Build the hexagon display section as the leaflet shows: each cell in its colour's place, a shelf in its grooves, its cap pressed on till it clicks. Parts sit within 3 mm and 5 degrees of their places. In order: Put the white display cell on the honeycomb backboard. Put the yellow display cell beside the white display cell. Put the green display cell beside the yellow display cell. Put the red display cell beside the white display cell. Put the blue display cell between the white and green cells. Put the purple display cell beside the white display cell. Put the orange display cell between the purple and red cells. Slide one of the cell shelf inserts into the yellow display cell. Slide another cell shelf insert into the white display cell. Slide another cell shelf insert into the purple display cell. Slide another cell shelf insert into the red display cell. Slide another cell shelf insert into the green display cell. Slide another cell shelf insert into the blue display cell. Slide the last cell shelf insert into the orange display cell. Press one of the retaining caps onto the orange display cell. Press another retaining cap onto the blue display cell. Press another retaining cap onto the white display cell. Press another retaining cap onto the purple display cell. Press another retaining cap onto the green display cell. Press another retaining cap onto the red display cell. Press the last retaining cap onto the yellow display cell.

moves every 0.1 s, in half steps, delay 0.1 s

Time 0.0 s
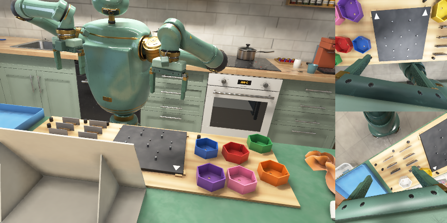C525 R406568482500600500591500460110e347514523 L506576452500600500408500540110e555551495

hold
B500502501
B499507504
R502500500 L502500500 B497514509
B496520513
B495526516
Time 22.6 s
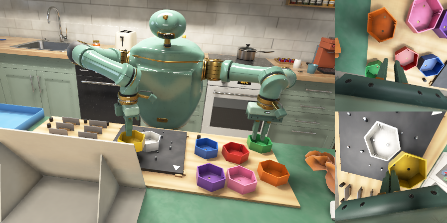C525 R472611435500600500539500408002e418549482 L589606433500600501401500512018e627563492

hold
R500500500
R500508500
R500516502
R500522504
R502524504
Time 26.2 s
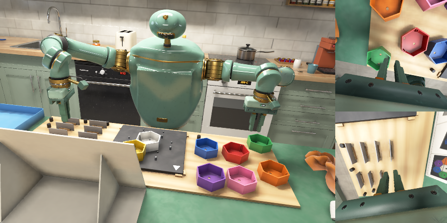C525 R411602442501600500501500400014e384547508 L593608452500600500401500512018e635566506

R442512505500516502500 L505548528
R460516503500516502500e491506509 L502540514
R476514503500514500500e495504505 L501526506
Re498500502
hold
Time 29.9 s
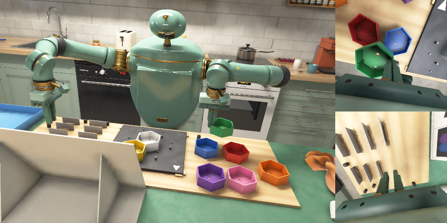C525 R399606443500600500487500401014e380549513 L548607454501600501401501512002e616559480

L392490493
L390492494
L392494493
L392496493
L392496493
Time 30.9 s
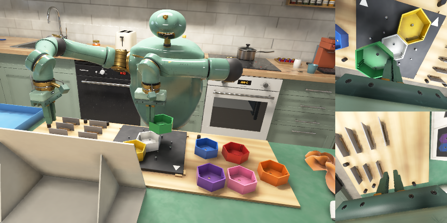C525 R399606443500600500487500401014e380549513 L489605450501600501401501512002e562551461

L396508493
L400512492
L418512492
L439514494
L457516495
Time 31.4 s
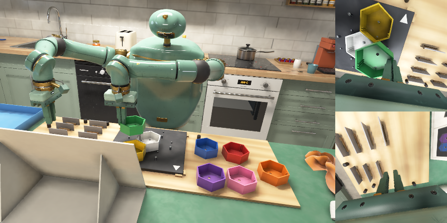C525 R398606443500600500487500401014e380549513 L463608448501600501401501512002e533555467

L471518498
L486512498
hold
L502500500
hold
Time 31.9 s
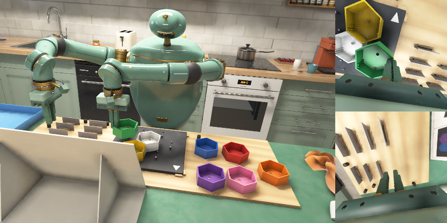C525 R399606443500600500487500401014e380549513 L457611448500600500401500512002e526559470

hold
hold
L502508498
L504516498
L504524498
L504526498
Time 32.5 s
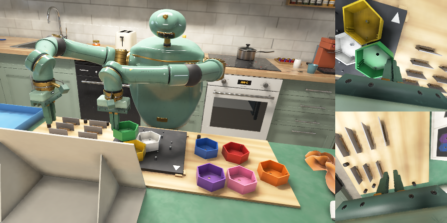C525 R399606443500600500487500401014e380549513 L458614447500600500401500512002e526560469

L504524500
L502522500
L502518500
L500516500
L500514502
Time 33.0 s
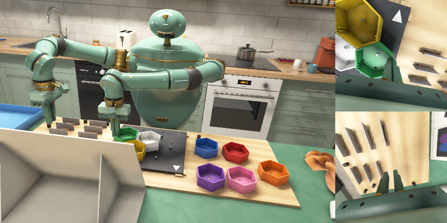C525 R399606443500600500487500401014e380549513 L458620447500600500401500512002e527564468

L500510502
hold
hold
hold
L502502500500500500516
hold
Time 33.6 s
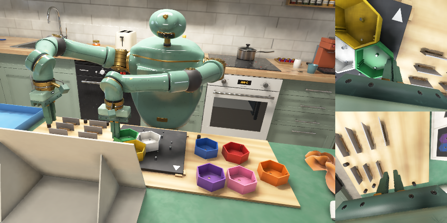C525 R399606443500600500487500401014e380549513 L458622447500600501401500512002e527565468

hold
L500498502
L500494502
L500486502
L500476502
L500468502
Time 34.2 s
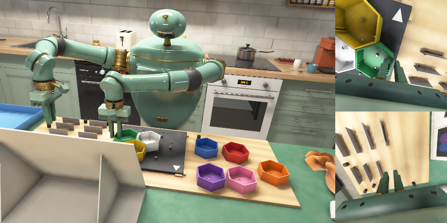C525 R399606443500600500487500401014e380549513 L458621447500600501401500512018e527565468

L516466498500506500500
L541470493500516500500
L569476489502526500500
L593484486502536500500
L605488483500542500500
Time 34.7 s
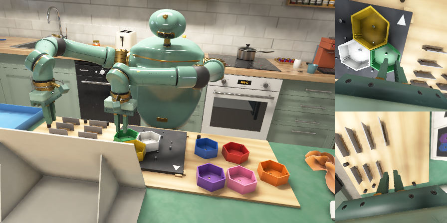C525 R399606443500600500487500401014e380549513 L467613445500600501403500523018e536560465

L611492482500546500500
L611496484502550498500
L609496484502550498500
L609498482502550498500
L611500482502552498500
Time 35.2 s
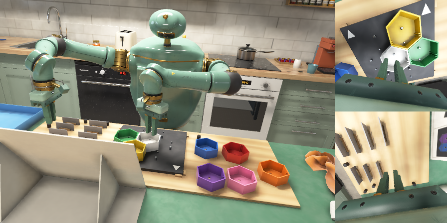C525 R399606443500600500487500401014e380549513 L496611441499600500422500562018e565563459

L611500482502552498500e593530515
L611502484500550498500e587534519
L611504484500550498500
L611506482502550500500
L611506482502550500500
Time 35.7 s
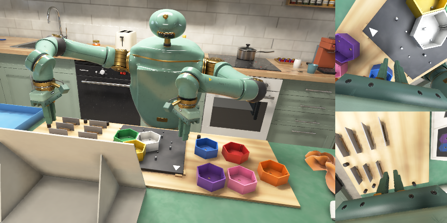C525 R399606443500600500487500401014e380549513 L526612436500600500459500591018e591571464

L611508484500550498500
L609510484500550498500
L605512483502550498500
L593514486502548500500e543532535
L575516491500544500500
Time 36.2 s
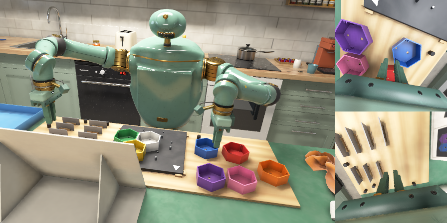C525 R399606443500600500487500401014e380549513 L555614431499600500506500600018e609577474

L556518493500536498500
L538520495500528498500
L522516497500518500500
L508508499
hold
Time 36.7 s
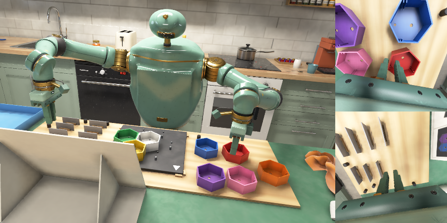C525 R399606443500600500487500401014e380549513 L569618429499600501535499594018e615584480

hold
hold
L500510500498500498500
L500520500
L500520500
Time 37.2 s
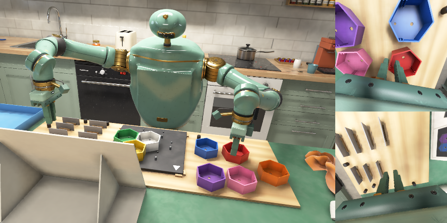C525 R399606443500600500487500401014e380549513 L569620428500600500537500593018e615585480

L500516500
L500512502
L500508502
L500504502
hold
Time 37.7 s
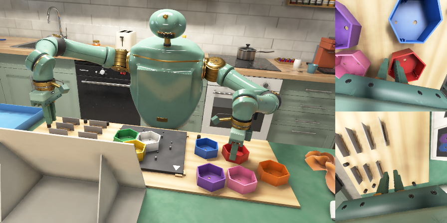C525 R399606443500600500487500401014e380549513 L569624428500600500537500593018e615587481

hold
L500500500500500500482
hold
hold
hold
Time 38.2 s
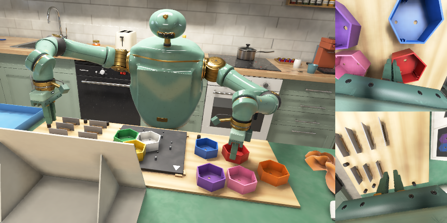C525 R399606443500600500487500401014e380549513 L569625428500600500537500593002e615588481

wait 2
L500484502
L500466502500498500500
L494448501500486500500
L486436500500470500500
L461428497500454500500
L437426494500444500500
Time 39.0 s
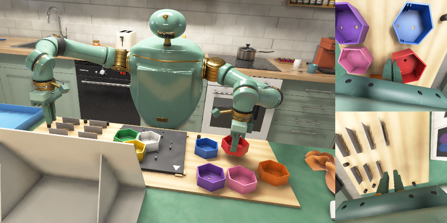C525 R399606443500600500487500401014e380549513 L568615428500600500526500597002e615580479

L418438490500436500500
L408454489500430500500
L402470490500426500500e429458461
L398482491498426500500
L396496491498428500500
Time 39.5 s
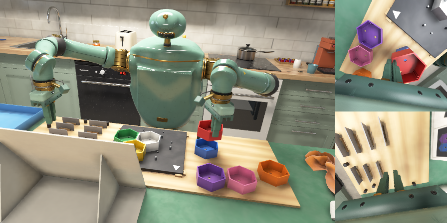C525 R399606443500600500487500401014e380548513 L545600425501600501464500593002e600564468

L396504489498428502500
L398516489498426502500
L406526492498428502500
L427532493498434502500
L449534496498442502500
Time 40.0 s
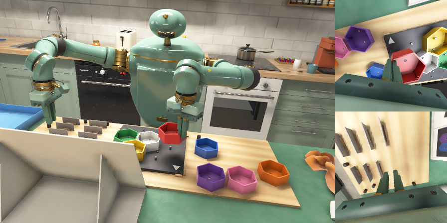C525 R399606443500600500487500401014e380548513 L518603422501600501413501549002e577557461

L469534498500454502500
L484532500500466502500
L494520501500480502500
hold
hold
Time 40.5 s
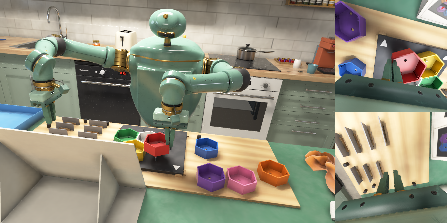C525 R399606443500600500487500401014e380548513 L510611422500600501401500512002e570559460

hold
L502508500
L502516502
L500522502
L497526504
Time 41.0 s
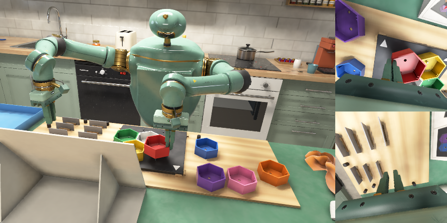C525 R399606443500600500487500401014e380548513 L510613422500600501401500512002e570560460

L497526504
L498522502
L500518502
L500516502
L500514502
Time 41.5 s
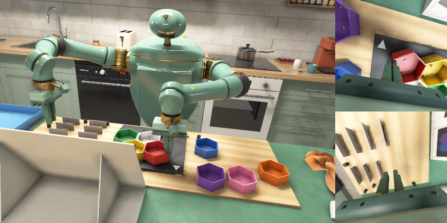C525 R399606443500600500487500401014e380548513 L509620422500600501401500512002e570564460

L500510502
hold
hold
hold
L500502500500500500516
hold
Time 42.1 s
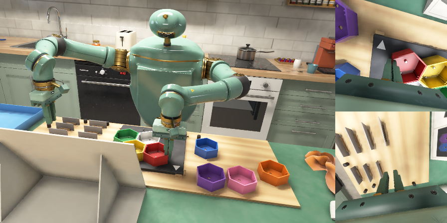C525 R399606443500600500487500401014e380548513 L509622422500600501401500512002e571565460

hold
R500498502
L500494502
L500484502
L500474502
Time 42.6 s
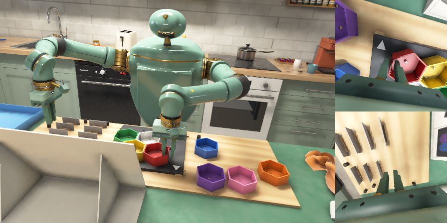C525 R399606443500600500487500401014e380548513 L509622422500600501401500512018e571565459

L500468502
L511464509
L527464523
L547470540500502500500
L566480558e581488518
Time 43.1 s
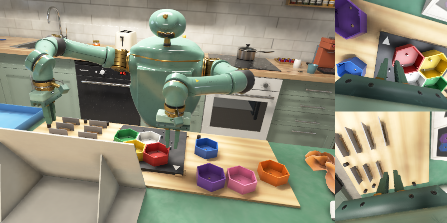C525 R398606443500600500487500401014e380548513 L512614424500600501401500512018e574560460

L577494567e594496527
L579506567502502498500e591504531
L570514560502504498500
L554522548
L538526533502502500500
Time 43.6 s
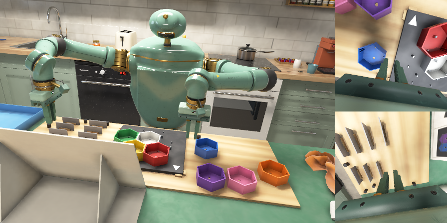C525 R399606443500600500487500401014e380549513 L532614442500600500401500515018e597560468

L523528521
L511522511
L505510505
hold
hold
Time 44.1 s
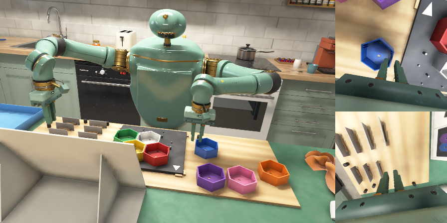C525 R399606443500600500487500401014e380549513 L537619446500600501401500515018e604563471

hold
L500510500
L500520500500502500500
L500522500
L500518500
L500514502
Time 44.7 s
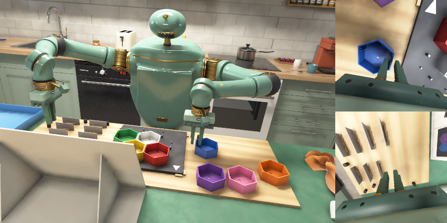C525 R399606443500600500487500401014e380549513 L537623445500600501401500516018e604565470

L500510502
hold
hold
hold
L500500500500500500482
hold
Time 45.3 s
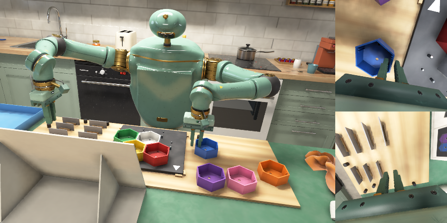C525 R399606443500600500487500401014e380549513 L537625446500600501401500516018e604567470

hold
L500498502
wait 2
L500492502
L500484502500502500500
L498480502500516500500
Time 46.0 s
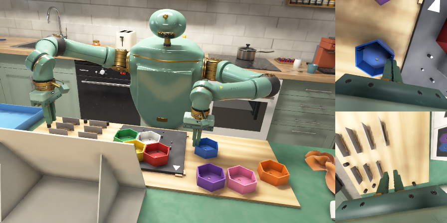C525 R399606443500600500487500401014e380549513 L537624446500600501401500516002e604566470

L496476500500532500500
L490472503500546498500
L485468508500558498500
L475466513500568500500
L466468514500574500500
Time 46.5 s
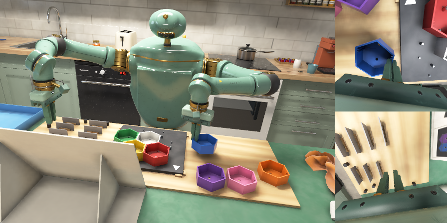C525 R399606443500600500487500401014e380549513 L535618446501600501412500548002e602564469

L460474515500576500500
L458478517500578500500
L458480517500578500500e464514482
L456482520500576500500
L456488520500576500500
